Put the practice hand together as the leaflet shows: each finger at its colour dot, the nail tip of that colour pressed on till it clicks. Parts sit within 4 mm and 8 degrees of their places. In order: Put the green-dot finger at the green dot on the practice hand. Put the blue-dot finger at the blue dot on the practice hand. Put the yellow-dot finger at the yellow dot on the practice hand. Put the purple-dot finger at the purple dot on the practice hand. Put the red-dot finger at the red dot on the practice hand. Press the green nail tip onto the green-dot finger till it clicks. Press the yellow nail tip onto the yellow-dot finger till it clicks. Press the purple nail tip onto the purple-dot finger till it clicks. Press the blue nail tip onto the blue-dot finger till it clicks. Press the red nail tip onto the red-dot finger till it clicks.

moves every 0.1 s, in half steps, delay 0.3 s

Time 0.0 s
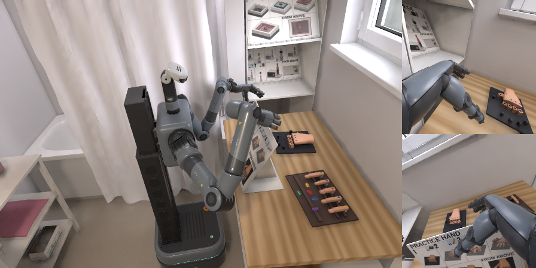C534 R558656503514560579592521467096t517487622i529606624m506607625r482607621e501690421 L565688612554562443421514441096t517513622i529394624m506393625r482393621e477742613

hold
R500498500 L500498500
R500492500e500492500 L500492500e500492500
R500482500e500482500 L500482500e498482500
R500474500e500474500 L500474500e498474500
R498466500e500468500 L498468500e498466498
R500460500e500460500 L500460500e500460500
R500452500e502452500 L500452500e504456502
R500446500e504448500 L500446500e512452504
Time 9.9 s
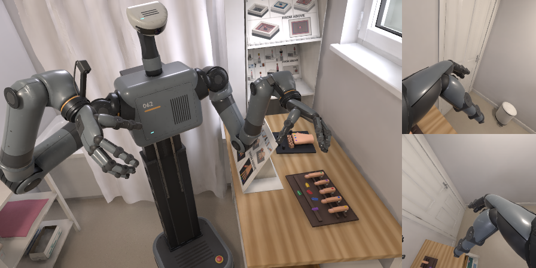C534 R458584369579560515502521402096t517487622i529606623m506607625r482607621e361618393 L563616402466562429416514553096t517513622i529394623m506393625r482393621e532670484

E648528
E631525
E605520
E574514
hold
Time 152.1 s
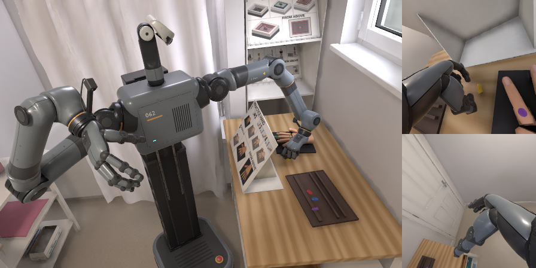C534 R458594369579560515502521402096t517487622i529606623m506607625r482607621e361628393 L597730520500600500578500562017t517477607i526430609m506456575r487460566e570611533

hold
hold
L491508508500506500500
L483518513500512500500
L481526513500514500500
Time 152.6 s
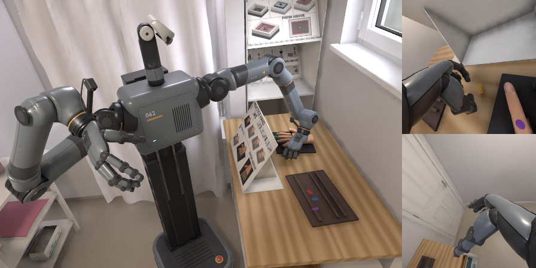C534 R458594369579560515502521402096t517487622i529606623m506607625r482607621e361628393 L597730520500600500572500569017t517477607i526430609m506456575r487460566e570610533

L485528512500510500500
L491526508500506500500
L497520501
L501510498
hold
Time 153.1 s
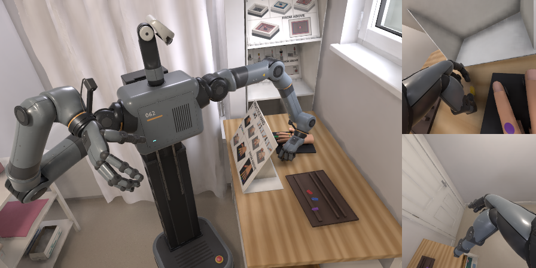C534 R458594369579560515502521402096t517487622i529606623m506607625r482607621e361628393 L593736523500600500578500562017t517477607i526430609m506456575r487460566e570614534

L500500500
hold
hold
L500502500
L500504500
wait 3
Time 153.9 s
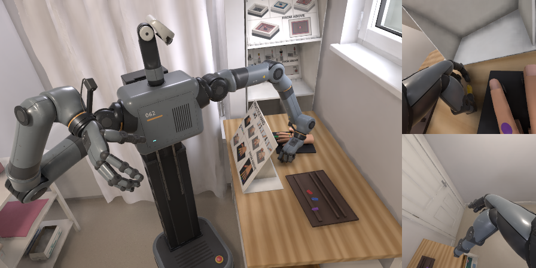C534 R458594369579560515502521402096t517487622i529606623m506607625r482607621e361628393 L593738522500600500579500562017t517477607i526430609m506456575r487460566e570616533

hold
L503500499t500497500i500503500
Lt500495500i500505500
L503498499
Li500505500
Lt500503500i500501500
Lt500501499i500502499m500500499r500500499
Lt500498499i500503499m500500497r500500497
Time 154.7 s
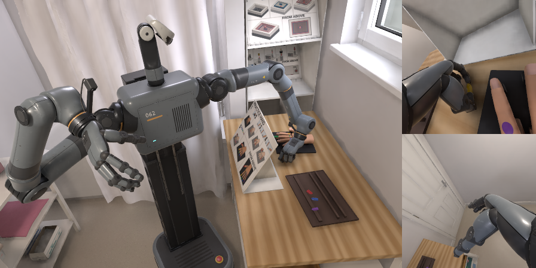C534 R458594369579560515502521402096t517487622i529606623m506607625r482607621e361628393 L594738522500600500579500562011t517473607i526434609m506456575r487460566e570616533

hold
Lt500497499i500503499m500500497r500500497
Lt500501501i500503501m500500503r500500503
L498498499i500504501
hold
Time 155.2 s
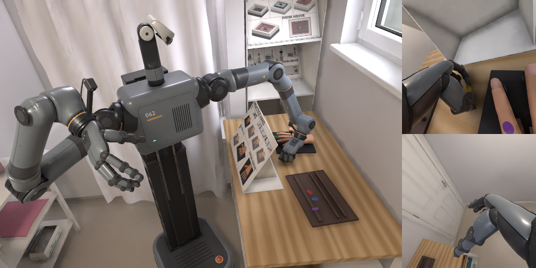C534 R458594369579560515502521402096t517487622i529606623m506607625r482607621e361628393 L594738522500600500579500562008t517472607i525438608m506456572r487460564e570616533

L500500500i500505500
Li499506499
Lt500499500i501494499
Lt500505500i501486498
Li501486500
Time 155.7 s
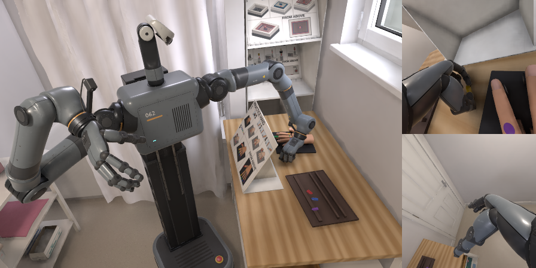C534 R458594369579560515502521402096t517487622i529606623m506607625r482607621e361628393 L593737522500600500579500562008t517473608i525441610m506456575r487460567e570616533

Li501493500
hold
hold
hold
hold
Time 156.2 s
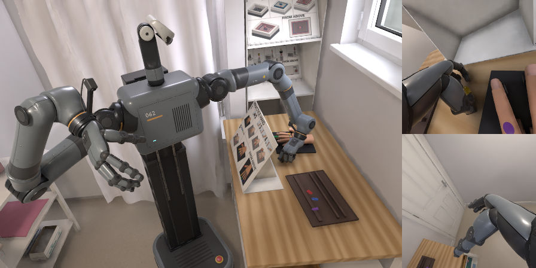C534 R458594369579560515502521402096t517487622i529606623m506607625r482607621e361628393 L593738522500600500579500562019t517478608i526429609m506456575r487460567e570616533

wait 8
L500492500500496500500
L501488498500494500500
L501490498500490500500
L501496498500488500500
L501500498500486500500
L501502498500486500500
L503500497500486500500
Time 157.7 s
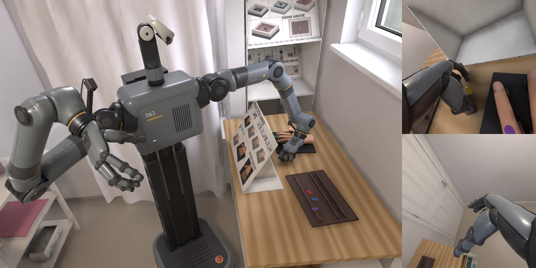C534 R458594369579560515502521402096t517487622i529606623m506607625r482607621e361628393 L594736522500600500576500565019t517478608i526429609m506456575r487460567e570614534

L501500496500488500500
L501500496500488500500
L501500496500486500500
L501500498500486500500
L501500498500486500500
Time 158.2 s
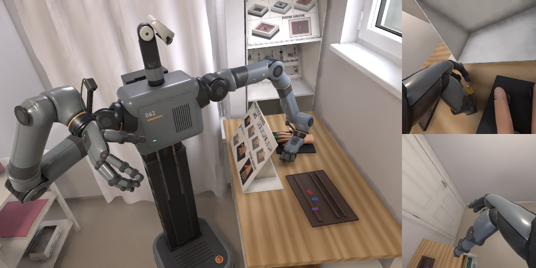C534 R458594369579560515502521402096t517487622i529606623m506607625r482607621e361628393 L594736521500600500567500574019t517478608i526429609m506456575r487460567e570613534

L501500498500486500500
L501500498501486498500
L501502496501488498500
L501504496498488499500
L501508498
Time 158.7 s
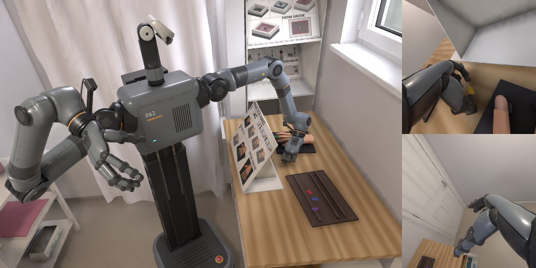C534 R458594369579560515502521402096t517487622i529606623m506607625r482607621e361628393 L594736520499600500557500582019t517478608i526429609m506456575r487460567e569612535

L500512500500498500500e503506492
L500510500
hold
hold
hold
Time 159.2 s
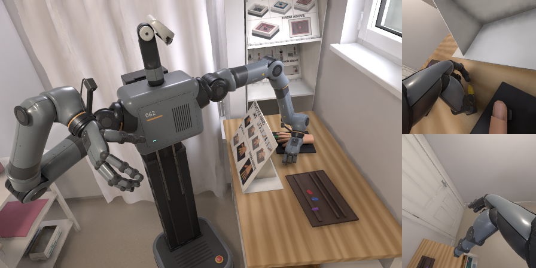C534 R458594369579560515502521402096t517487622i529606623m506607625r482607621e361628393 L594738520500600500549500587019t517478608i526429609m506456575r487460567e569613535

Li500500501
hold
hold
L500500500500494500500
L502498501500488500500
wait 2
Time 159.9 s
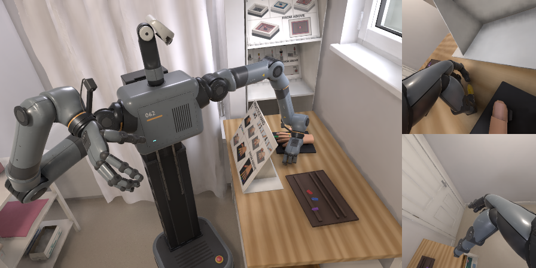C534 R458594369579560515502521402096t517487622i529606623m506607625r482607621e361628393 L595738519500600500549500587018t517478608i526430609m506456575r487460567e570613534

L501502498
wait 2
L500500500i500499500
Lt500497500i500503500
Lt500495500i500505500
hold
Lt500497500i500505500
Lt500498500i500505500
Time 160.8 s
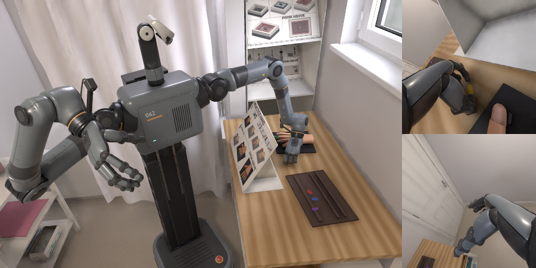C534 R458594369579560515502521402096t517487622i529606623m506607625r482607621e361628393 L595738519500600500545500589018t517478608i526430609m506456575r487460567e569613535

Lt500502500i500501500
Lt501500499i500502498m500500498r500500498
Lt501498499i500502498m500500497r500500497
Lt501495499i500504499
Lt500496499m500500497r500500497
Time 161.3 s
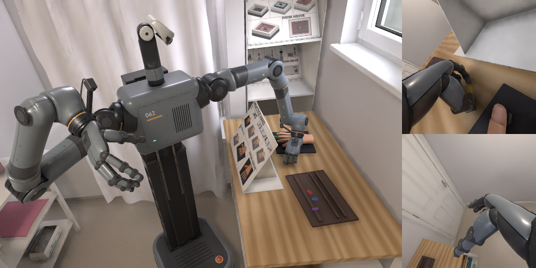C534 R458594369579560515502521402096t517487622i529606623m506607625r482607621e361628393 L595738519500600500545500589012t517474608i525436609m506456575r487460567e569613535

Lm500500497r500500497
Lm500500497r500500497
Lm500500497r500500497
hold
Lm500500497r500499499
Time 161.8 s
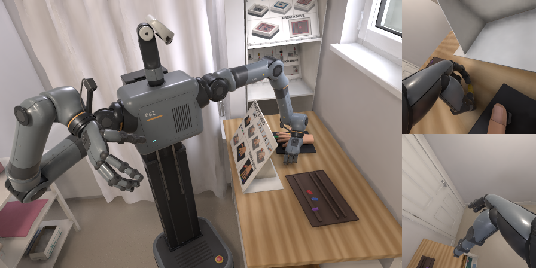C534 R458594369579560515502521402096t517487622i529606623m506607625r482607621e361628393 L595738519500600500545500589010t517473607i525437609m506456571r487460562e569612535

L500502500
hold
hold
L500492500
L500478500
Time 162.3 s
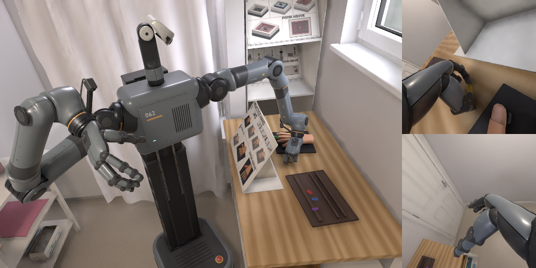C534 R458594369579560515502521402096t517487622i529606623m506607625r482607621e361628393 L595738520500600500545500589010t517473608i525436609m506456566r487459560e569612535

L498456506503506499500
L497436516503516497500
L496428532506530496500
L492432550506540496500
L488456568506548494500
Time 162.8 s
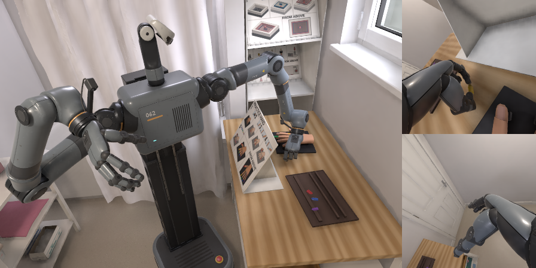C534 R459594369579560515502521402096t517487622i529606623m506607625r482607621e361628393 L595731521501600501548499588010t517473607i525436609m506456566r487459560e569607535

L487480578508554490500
L488494585508554490500
L488498585508554490500
L487500584508554488500
L485500583508554488500
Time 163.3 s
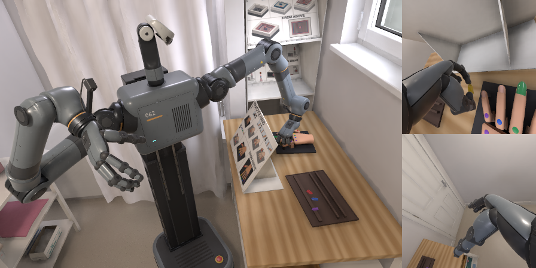C534 R458594369579560515502521402096t517487622i529606623m506607625r482607621e361628393 L592718537511599505579489560010t517473607i525436609m506456566r487459560e566594535

L485502583508554490500
L488506580506554489500
L490512568506544489500
L492518550504534493500
L495514528501518496500
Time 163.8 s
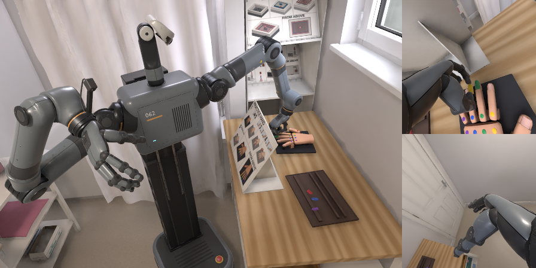C534 R458594369579560515502521402096t517487622i529606623m506607625r482607621e361628393 L589719560523597502596477513010t517472607i525436609m506456566r487459560e565591535

L499504508501506498500
hold
hold
hold
hold
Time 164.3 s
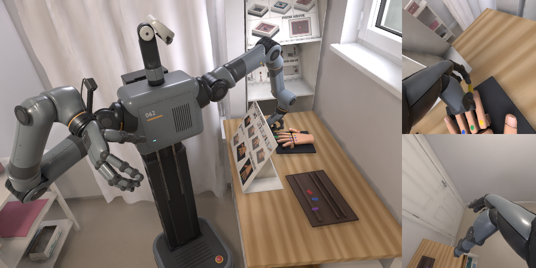C534 R458594369579560515502521402096t517487622i529606623m506607625r482607621e361628393 L588722569528596498596472492010t517472607i525436609m506456566r487459560e565593536

L504502501497500501500
L508506503493502502500
L508506503492504504500
L507506504492504504500
L503508503t501499499i500504497r500499499
L498510499
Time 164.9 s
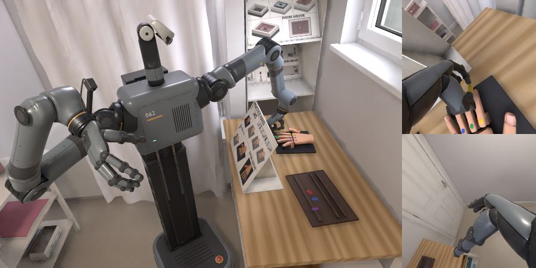C534 R458594369579560515502521402096t517487622i529606623m506607625r482607621e361628393 L589722569527596496596472492010t517472607i525436609m506456566r487459560e566594536

L499510497
L501510498
hold
L500502500
hold
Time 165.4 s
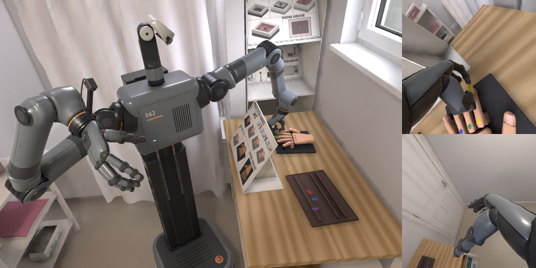C534 R458594369579560515502521402096t517487622i529606623m506607625r482607621e361628393 L589724569526596492596474491010t517473607i525436609m506456566r487458559e566597537

hold
L498502499
L498504499
hold
hold
hold
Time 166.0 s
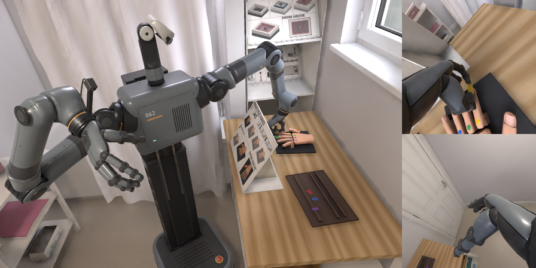C534 R458594369579560515502521402096t517487622i529606623m506607625r482607621e361628393 L589726569526596492596474491010t517473607i525436608m506456566r487458559e566598537

L500502500
hold
L498502499
hold
L500502500
hold
Lt500499500i500503499
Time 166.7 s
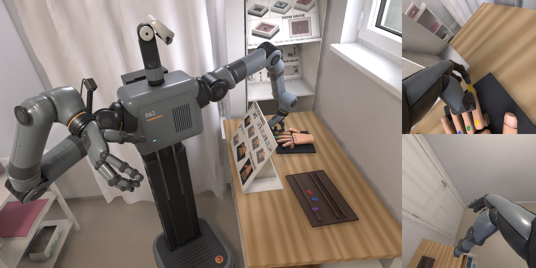C534 R458594369579560515502521402096t517487622i529606623m506607625r482607621e361628393 L589726569526596493596474491010t517473607i525436608m506456566r487458559e566599537

Li500501500
Lt500501500i500499500
Lt500502500i500498500
Lt500503500i500497500
Lt500503500i500497500
Lt500503500
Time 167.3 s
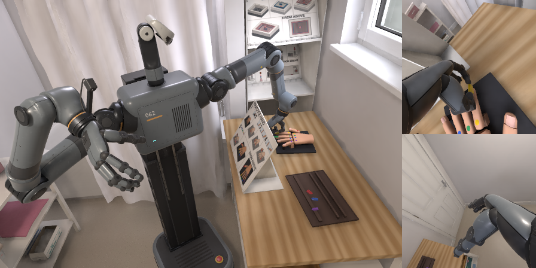C534 R458594369579560515502521402096t517487622i529606623m506607625r482607621e361628393 L589726569526596493596474491011t517473607i526436608m506456566r487458559e566599537

hold
Lt500500501i500498500m500500503r500501503
L500498500t500499500m500500506r500501505
L500496500m500500506r500501505
L495494503m500500505r500501504
L490492505r500501503
